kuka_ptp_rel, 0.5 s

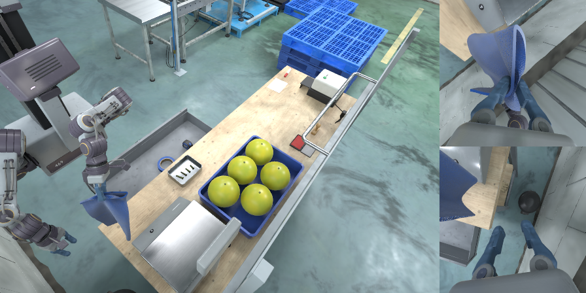R joints 153 -15 -34 117 -47 -23 -25, 403 -250 1115, 30 17 -94, 50 -87 1, 28. L joints 136 -3 84 64 70 -31 35, 430 -74 1283, 37 -38 -85, 59 -60 53, 5. Torso joints 552. Base. Camera 933 -160 2069, -34 52 -79, 78 63 7

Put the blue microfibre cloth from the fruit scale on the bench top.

R: PTP_REL {A1 0.07, A2 -0.11, A3 0.10, A4 0.11, A5 -0.01, A6 0.05, A7 0.09}
L: PTP_REL {A1 -0.01, A2 0.10, A3 0.03, A4 0.11, A5 0.05, A6 0.03, A7 -0.02}
L: GRIP(4.2)
SET_base({forward 0.0, left 13.5, turn_left 0.00})
